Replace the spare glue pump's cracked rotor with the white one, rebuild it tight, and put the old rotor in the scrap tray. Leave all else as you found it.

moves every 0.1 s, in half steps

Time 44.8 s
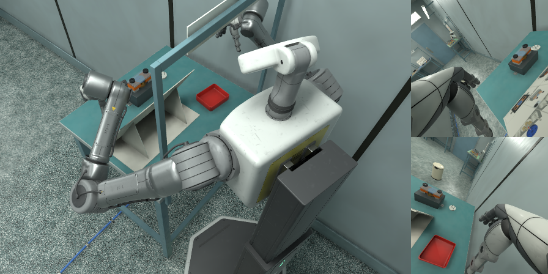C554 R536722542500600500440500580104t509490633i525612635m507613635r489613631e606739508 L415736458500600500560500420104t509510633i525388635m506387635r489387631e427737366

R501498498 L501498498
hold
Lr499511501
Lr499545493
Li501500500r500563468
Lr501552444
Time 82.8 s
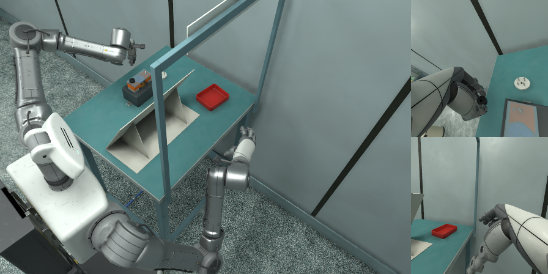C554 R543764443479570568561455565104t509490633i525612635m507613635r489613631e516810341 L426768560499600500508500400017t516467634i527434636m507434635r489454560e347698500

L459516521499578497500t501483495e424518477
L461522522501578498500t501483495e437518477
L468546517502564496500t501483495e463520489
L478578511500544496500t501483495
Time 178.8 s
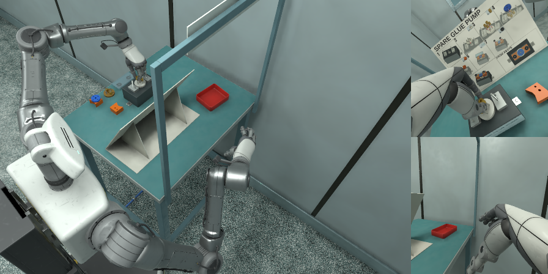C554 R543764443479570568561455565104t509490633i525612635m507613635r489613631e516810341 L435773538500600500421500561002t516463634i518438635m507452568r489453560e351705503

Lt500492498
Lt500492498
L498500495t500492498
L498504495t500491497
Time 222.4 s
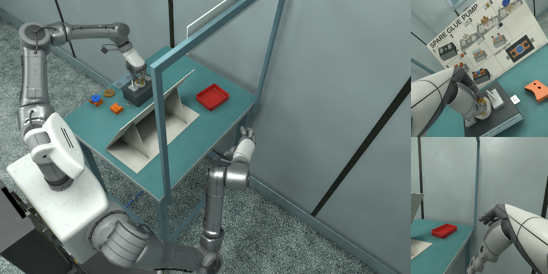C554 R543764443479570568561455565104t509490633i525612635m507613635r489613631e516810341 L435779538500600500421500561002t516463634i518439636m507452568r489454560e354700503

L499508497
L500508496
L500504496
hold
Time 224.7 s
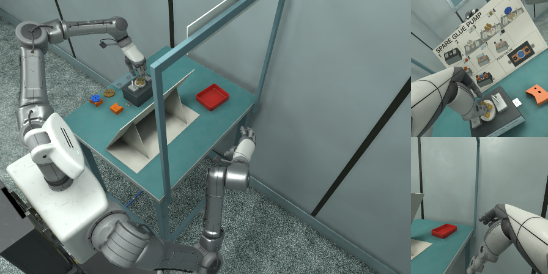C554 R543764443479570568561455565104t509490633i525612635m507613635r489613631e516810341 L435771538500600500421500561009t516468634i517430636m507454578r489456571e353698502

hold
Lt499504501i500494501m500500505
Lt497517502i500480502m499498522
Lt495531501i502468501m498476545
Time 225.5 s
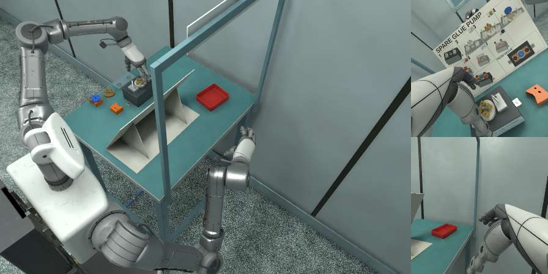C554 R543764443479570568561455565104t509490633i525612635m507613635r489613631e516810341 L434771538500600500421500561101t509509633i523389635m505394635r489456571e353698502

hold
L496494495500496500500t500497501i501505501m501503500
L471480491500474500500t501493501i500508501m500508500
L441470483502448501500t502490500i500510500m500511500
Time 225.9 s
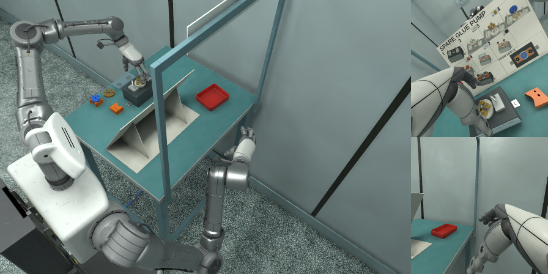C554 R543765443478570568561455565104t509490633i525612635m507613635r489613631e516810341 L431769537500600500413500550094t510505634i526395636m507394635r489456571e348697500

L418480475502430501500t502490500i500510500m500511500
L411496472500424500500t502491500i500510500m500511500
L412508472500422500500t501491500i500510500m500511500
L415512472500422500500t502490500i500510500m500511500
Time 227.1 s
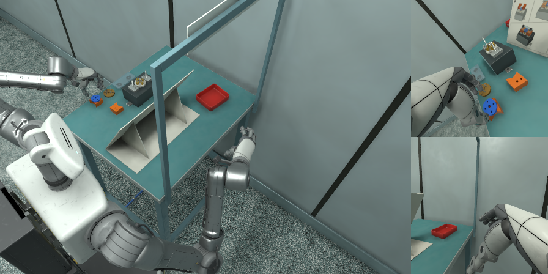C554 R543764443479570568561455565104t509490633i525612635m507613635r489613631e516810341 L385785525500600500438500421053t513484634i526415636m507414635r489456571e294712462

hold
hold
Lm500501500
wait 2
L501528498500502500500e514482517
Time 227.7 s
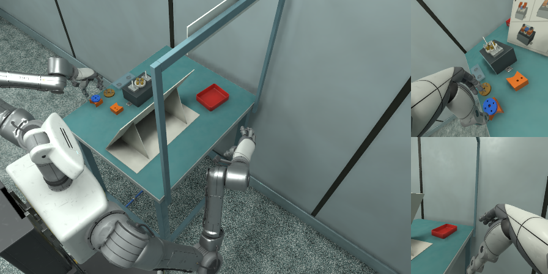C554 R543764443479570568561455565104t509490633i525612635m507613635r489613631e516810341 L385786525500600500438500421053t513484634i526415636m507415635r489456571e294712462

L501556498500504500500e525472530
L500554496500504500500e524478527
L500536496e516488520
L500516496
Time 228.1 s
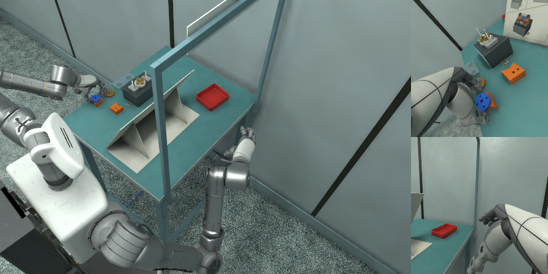C554 R543764443479570568561455565104t509490633i525612635m507613635r489613631e516810341 L385796525500600500437500423053t513484634i526415636m507415635r489456571e297708467

hold
hold
hold
Lt500498500i500502500m500502500
Lt501495500i500505500m500505500
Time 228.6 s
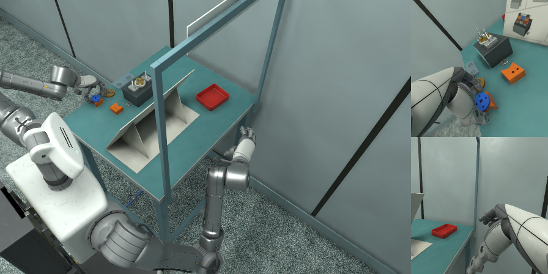C554 R543764443479570568561455565104t509490633i525612635m507613635r489613631e515810341 L385796525500600500437500423051t513483634i526416636m507416635r489456571e298708467

L499498497i500505500m500505500
Lt501496500i500505500m500505500
Lt501496500i500506500m500505500
Li500506500m500505500
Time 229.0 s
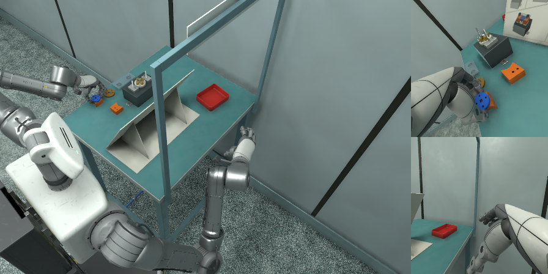C554 R543764443479570568561455565104t509490633i525612635m507613635r489613631e515810341 L385796525500600500437500423039t514478634i526423636m507422635r489456571e298708467

Lt500501500i500506500m500505500
Lt500498500i500502500m500501500
Lt501489498i499504499m500502499r500500499
Lt502482496i499506498m500504498r500500497
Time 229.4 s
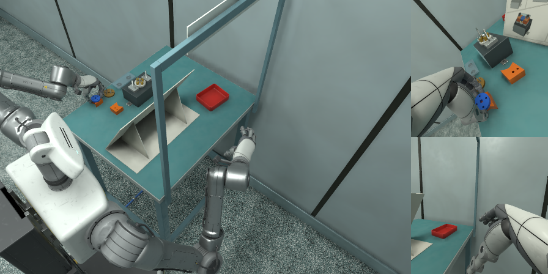C554 R543764443479570568561455565104t509490633i525612635m507613635r489613631e515810341 L385796525500600500437500423037t514477634i526424636m507424635r489456570e298708467

Lt502481496i499508498m500507498
Lt501483496i499511497m500509497r500500497
Lt501484497r500500497
Lt501483497r500500497
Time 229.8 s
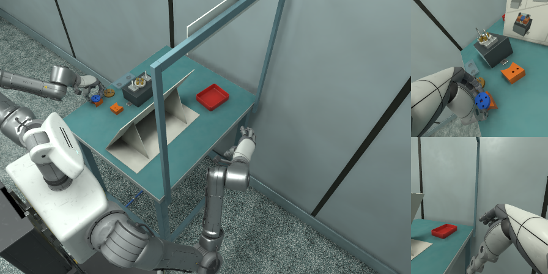C554 R543764443479570568561455565104t509490633i525612635m507613635r489613631e515810341 L385797525500600500437500423036t514476634i526424635m507425635r489456567e298708467

Lt501483497i498510498m500508498r500500497
Lt501482496m500507498r500499497
Lt501482496r500499497
Lt501482496r500499497
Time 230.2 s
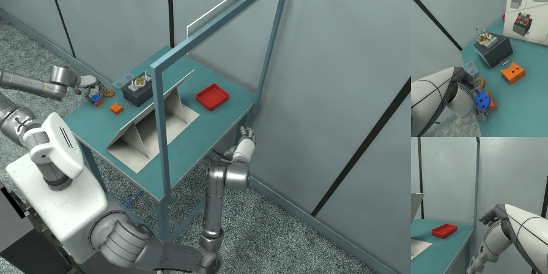C554 R543764443479570568561455565104t509490633i525612635m507613635r489613631e515810341 L385797525500600500437500423036t514477634i526424635m507425635r489455562e298708467

L499494497t501482496r500499498
L501474498t501482496
L503452499500504500500t501482496r500499499
L517430502500516500500t501482496
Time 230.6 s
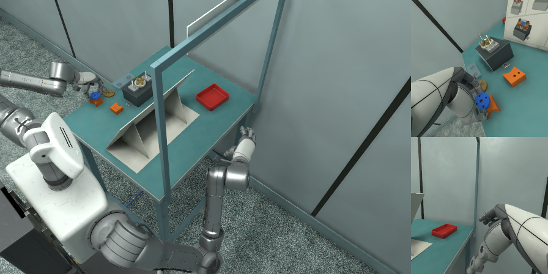C554 R543764443479570568561455565104t509490633i525612635m507613635r489613631e515810341 L385790525500600500435500424036t514477634i526425636m507425635r489454560e296707465

L534418509500530500500t501482496
L558420516501548503500t501482496
L574428523501562503500t501482496
L582440525500570500500t501482496
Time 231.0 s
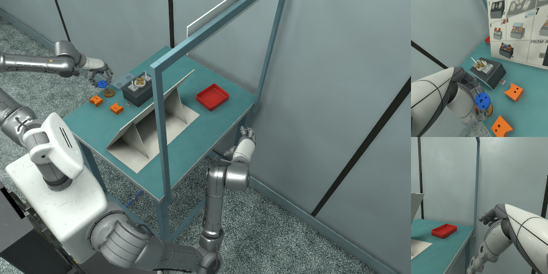C554 R543764443479570568561455565104t509490633i525612635m507613635r489613631e515810341 L396776529499600500415499448036t514477634i526424636m507425635r489454560e301705471

L585450524498574499500t501482496
L586464522500576500500t501482496
L588478523500576500500t501482496
L589484526500576500500t501482496
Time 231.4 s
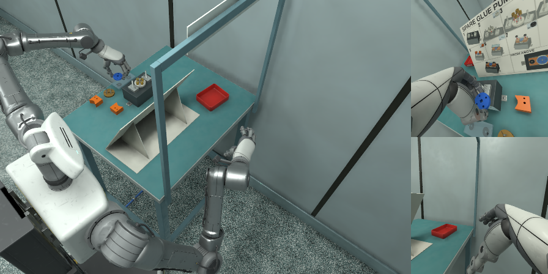C554 R543764443479570568561455565104t509490633i525612635m507613635r489613631e515810341 L416768535500600500400500508036t514477634i526424636m507425635r489454560e319701487

L589486526500576500500t501482496e633490578
L588492523500576500500t501482496e643500572
L582500520500570500500t501482496e642514562
L557528513500548500500t501482496e606526544
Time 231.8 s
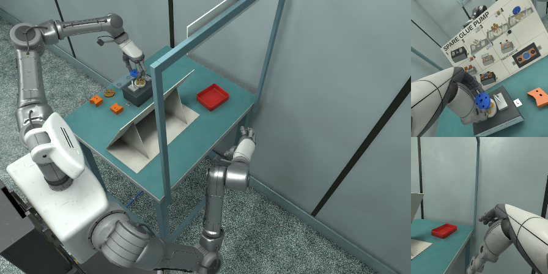C554 R543764443479570568561455565104t509490633i525612635m507613635r489613631e516810341 L433767539500600500415500553036t514477634i526424636m507425635r489454560e348701501

L527552505500524500500t501482496e561530526
L506540501t501482496
Lt501482496
Lt501482496
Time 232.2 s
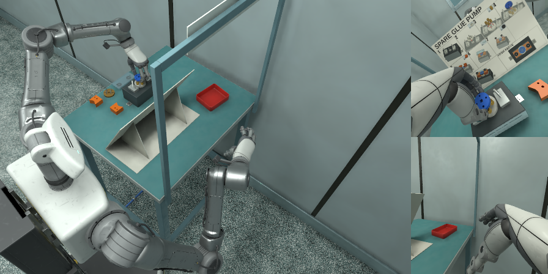C554 R542764443479570568561455565104t509490633i525612635m507613635r489613631e516810341 L437775541500600500422500562036t514477634i526424636m507425635r489454560e355704504

Lt501482496
Lt501482496
L499498497t501482496
Lt501482496
Lt501482496
L499498497500502500500t501482496
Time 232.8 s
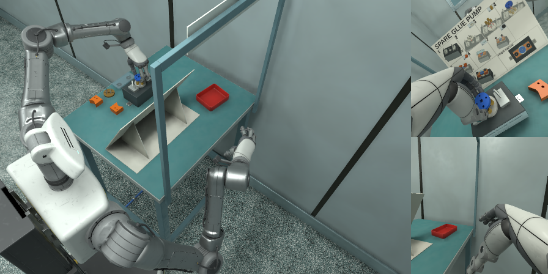C554 R543764443479570568561455565104t509490633i525612635m507613635r489613631e516810341 L437775540500600500422500562036t514477634i526424636m507425635r489454560e355704504

L501500498500504500500t501482496
L500504500500504500500t501482496
L501506498t501482496
L499508497t501482496
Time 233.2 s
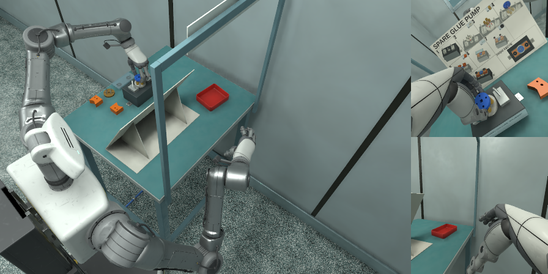C554 R543764443479570568561455565104t509490633i525612635m507613635r489613631e516810341 L437776541500600500423500564036t514477634i526424636m507425635r489454560e356705505

L500508496t501482496
L500510496t501482496
L499508497t501482496
Lt501482496
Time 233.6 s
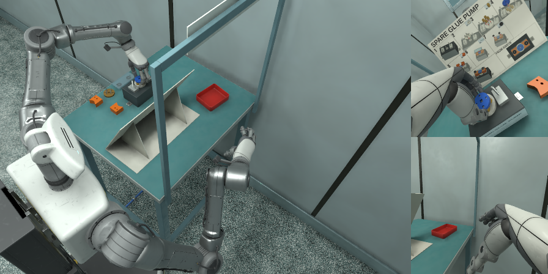C554 R543764443479570568561455565104t509490633i525612635m507613635r489613631e516810341 L437778541500600500423500564036t514477634i526424636m507425635r489454560e356706505

L499498497t501482496
L499498497t501482496
Lt501482496
Lt501482496
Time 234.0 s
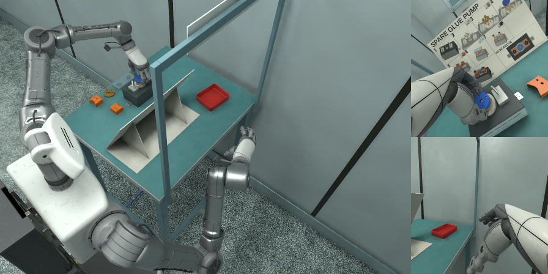C554 R543764443479570568561455565104t509490633i525612635m507613635r489613631e516810341 L437778541500600500423500564036t514476634i526424636m507425635r489454560e356706505

Lt501482496
Lt500489498i499506499m500504499
Lt500498500i500501500m500501500
Lt500501500i500499500m500499500
hold
Lt500501500i500499500m500499500
hold
Lt499504500i500496500m500496500
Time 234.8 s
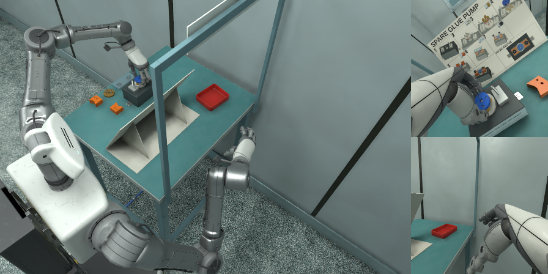C554 R543764443479570568561455565104t509490633i525612635m507613635r489613631e516810341 L437778541500600500423500564040t514479634i526422636m507423635r489454560e356706505

L499496497t499506500i499491500m500491500r500502504
L499488497t499507500i500491500m500490500r500501506
L499468497t499504500m500494500r500501506
L490452492r500501506
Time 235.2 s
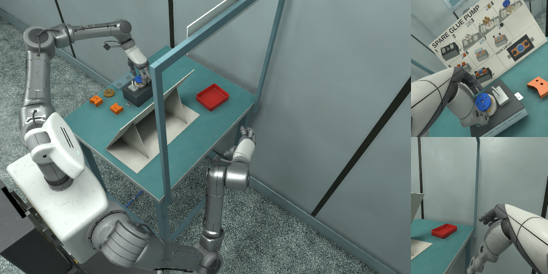C554 R543764443479570568561455565104t509490633i525612635m507613635r489613631e516810341 L437776541500600500423500564057t513485634i526413636m507413635r489455566e355705505

L466444483r500501505
L437454477e445478476
L413478471500498500500r500500502e427484471
L400502466e416496465
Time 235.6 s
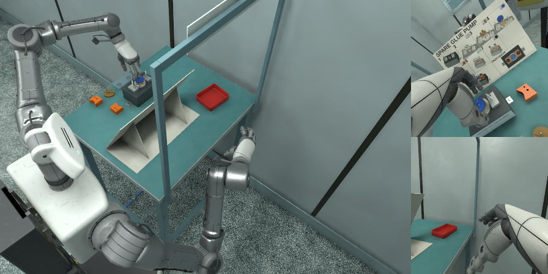C554 R543764443479570568561455565104t509490633i525612635m507613635r489613631e516810341 L425767537500600501423500563057t513486634i526412636m507413635r489456571e343701500

L397510464e416502461
L398516465499498502500e420504458
L402528467
L406542467
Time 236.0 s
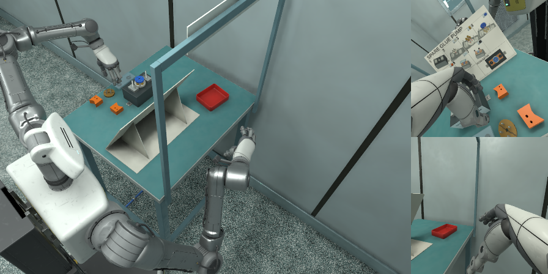C554 R543764443479570568561455565104t509490633i525612635m507613635r489613631e516810341 L403771531500600501422500562057t513486634i526412636m507413635r489456571e324702491

L413554468
L424562472500498500500
L443570480
L464562487
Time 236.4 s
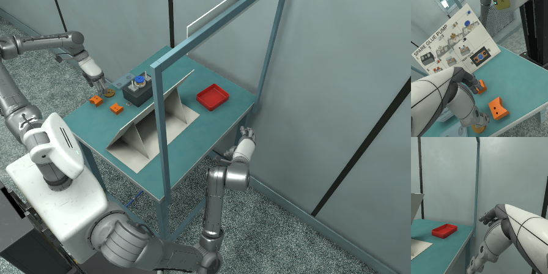C554 R542764443479570568561455565104t509490633i525612635m507613635r489613631e516810341 L387785526500600501421500561057t513486634i526412636m507413635r489456571e314704484

L484534491
hold
hold
hold
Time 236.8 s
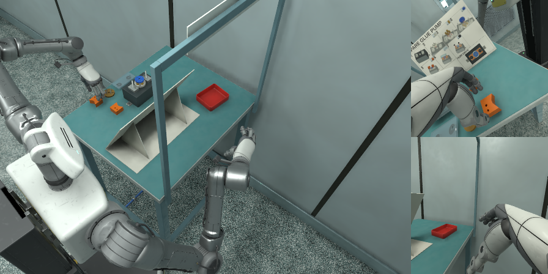C554 R543764443479570568561455565104t509490633i525612635m507613635r489613631e516810341 L385790525500600501421500561057t513486634i526412636m507413635r489456571e314704484

hold
hold
L502526496
L503550495
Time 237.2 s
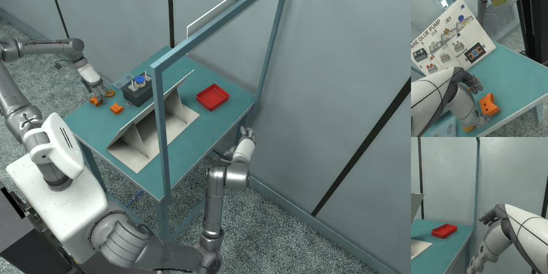C554 R543764443479570568561455565104t509490633i525612635m507613635r489613631e516810341 L385794525500600500421500561057t513486634i526412636m507413635r489456571e315705485

L502548496
L499532497500500500500
L499514497
hold
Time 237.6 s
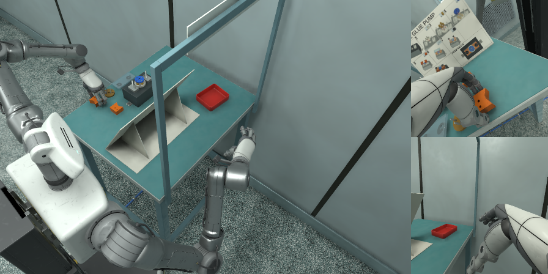C554 R543764443479570568561455565104t509490633i525612635m507613635r489613631e516810341 L385800525500600500421500561057t513486634i526412636m507413635r489456571e317706487

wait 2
Lt500498500i500502500m500502500
Lt501495500i500505500m500505500
L500498496m500505500
Lt501495500i500506500m500505500
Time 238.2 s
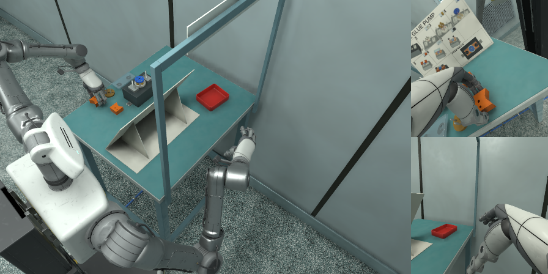C554 R543764443479570568561455565104t509490633i525612635m507613635r489613631e516810341 L385800525500600500421500561051t513483634i526416636m507416635r489456571e317706487

Lt501496500i500506500m500505500
Lt501496500i500506500m500505500
Lt501496500i500507500m500505500
Lt500497499i499503499m500501499
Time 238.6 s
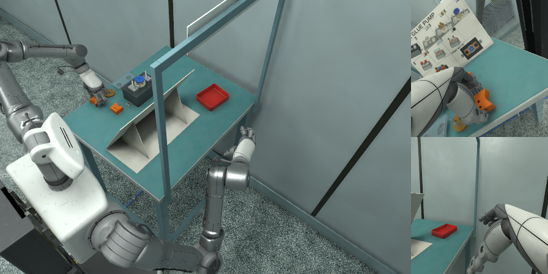C554 R543764443479570568561455565104t509490633i525612635m507613635r489613631e516810341 L385800524500600500421500561041t514480634i526422636m507422636r489456571e317706487

Lt501490498i499505498m500503498r500500498
Lt501483497i499507498m500506498r500500497
L499494497t501482496i499509498m500507498r500500497
L501474498t501482496m500508498r500500497
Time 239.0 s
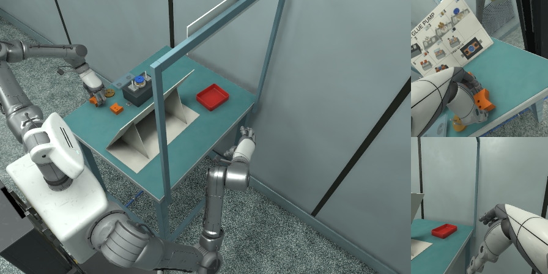C554 R543764443479570568561455565104t509490633i525612635m507613635r489613631e516810341 L385800525500600500421500561039t514478634i526423635m507422635r489456568e317706487

L501448498t501483496i499510498r500500497
L507420499t501483497r500500497
L518402505t501483497m499508498r500500497
L541406516t501483496r500499497
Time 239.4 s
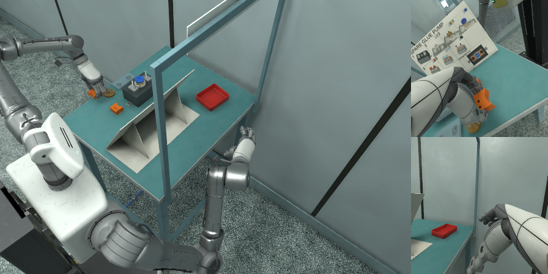C554 R543764443479570568561455565104t509490633i525612635m507613635r489613631e516810341 L387785525500600501421500561039t514478634i526423635m507422635r489456565e314704484

L567418528t501482496r500499497
L585430533t501482496e563486544
L588440535t501483496r500499498
L593452538500500500500t501483496
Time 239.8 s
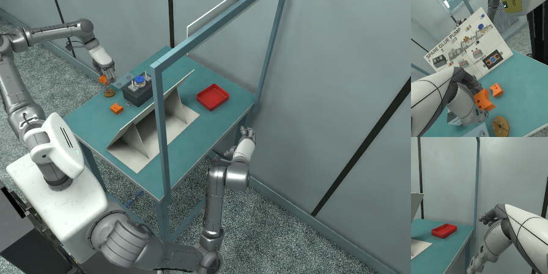C554 R543764443479570568561455565104t509490633i525612635m507613635r489613631e516810341 L401771531500600500421500562039t514478634i526423635m507422635r489455562e325701491

L597468540t501483496r500499499
L601478540t501483496r500499499
L601480540t501483496e604498543
L601480540t501483496e610498537
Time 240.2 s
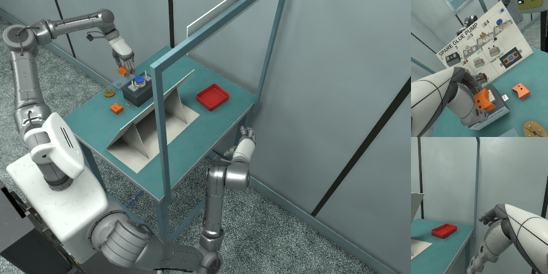C554 R543764443479570568561455565104t509490633i525612635m507613635r489613631e516810341 L424764541500600499421500561039t514478634i526423635m507422635r489454560e345701501

L598482538t501483497e611506534
L580506533t501483497e594516524
L556528522t501483497
L526524510t501482496
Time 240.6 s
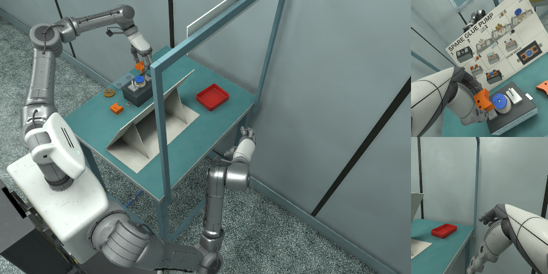C554 R543764443479570568561455565104t509490633i525612635m507613635r489613631e516810341 L442765548500600499421500561039t514478634i526423635m507423635r489453560e364703505

L506508501t501482496
Lt501482496
Lt500482496
Lt500482496
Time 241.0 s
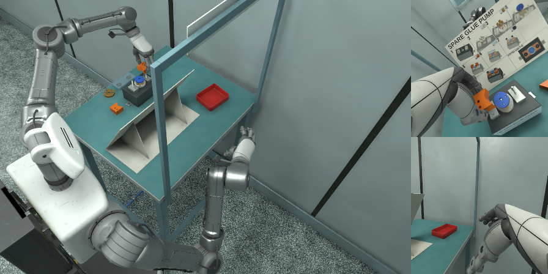C554 R542764443479570568561455565104t509490633i525612635m507613635r489613631e516810341 L443766548500600500421500561039t514478634i526423635m507423635r489453560e365704506

Lt500482496
Lt500482496
Lt500482496
Lt500482496
L497500496500498500500t500482496
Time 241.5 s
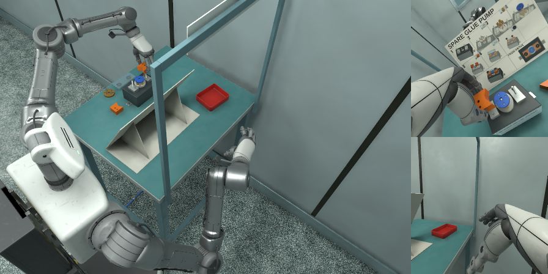C554 R543764443479570568561455565104t509490633i525612635m507613635r489613631e516810341 L443766548500600500421500561039t514478634i526423635m507423635r489453560e365704506

L497504496t500482496
L497506496t500482496
L500508496t500482496
L500508496t500482496
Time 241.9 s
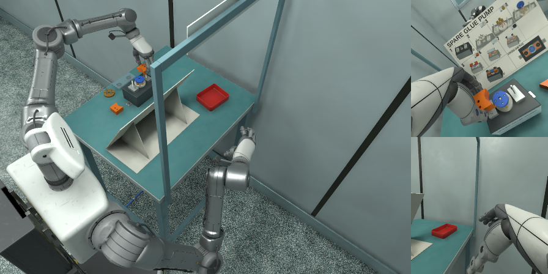C554 R543764443479570568561455565104t509490633i525612635m507613635r489613631e516810341 L443768548500600500420500561039t514478634i526423635m507422635r489453560e364704506

L500508496t500482496
L499510497t500483496
L499510497t500483496
L499508497t500483496
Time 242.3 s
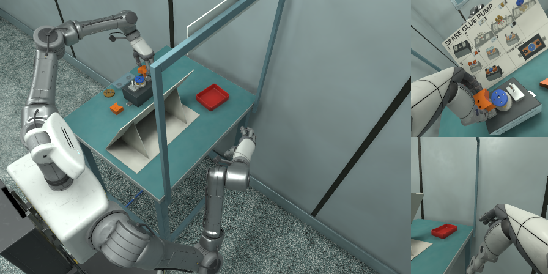C554 R543764443479570568561455565104t509490633i525612635m507613635r489613631e516810341 L443771548500600500421500561039t514478634i526423635m507422635r489453560e364706506

L499508497t500483496
L499508497t500483496
L499510497t500483496
L499510497t500483497
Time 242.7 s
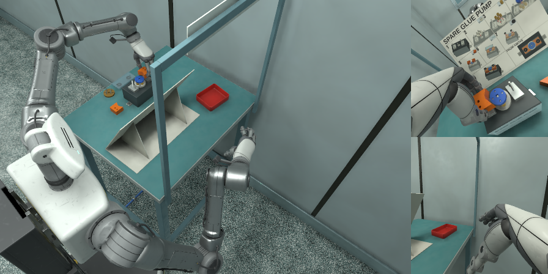C554 R543764443479570568561455565104t509490633i525612635m507613635r489613631e516810341 L443773548500600500421500561039t514478634i526423635m507422635r489453560e364707507

L499508497t500483497
L499508497t499483497
L499508497t499483496
L499508497t499482496
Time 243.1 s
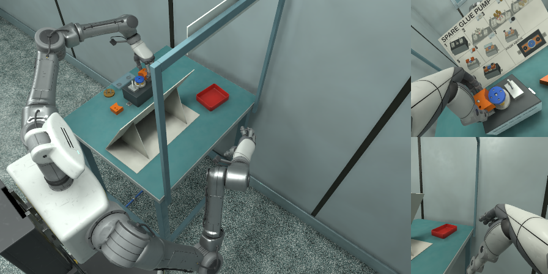C554 R543764443479570568561455565104t509490633i525612635m507613635r489613631e516810341 L443776548500600500421500561039t514478634i526423635m507422635r489453560e365708507

L499510497t499482496
L499510497t499483496
L499510497t499483496
L499508497t499483496e510498499
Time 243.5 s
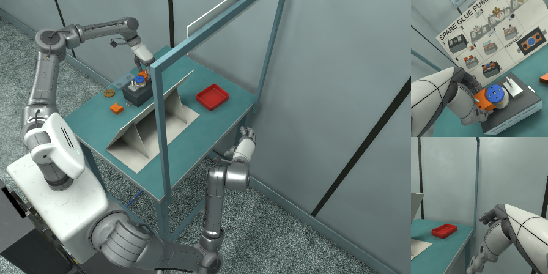C554 R543764443479570568561455565104t509490633i525612635m507613635r489613631e516810341 L443778548500600500421500561039t514478634i526423635m507422635r489453560e365709507

L497506496t499483496e509500500
Lt499483496
Lt499483496
Lt499483496
L499498497t499483496
Lt499483497
Lt499483497
Lt499490498i499505499m500504499
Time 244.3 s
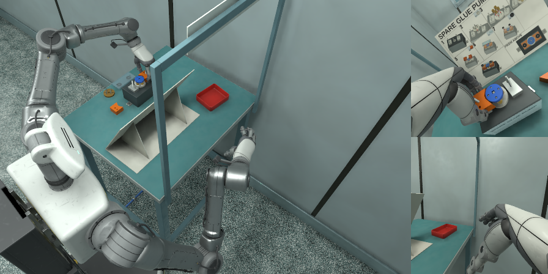C554 R543764443479570568561455565104t509490633i525612635m507613635r489613631e516810341 L443779548500600500421500561039t514478634i526423635m507422635r489453560e365709507

L499498497500498500500t500499500i500501500m500501500
Lt500501500i500499500m500499500
hold
Lt500501500i500499500m500499500
Li500499500m500499500
Lt499504500i500496500m500496500
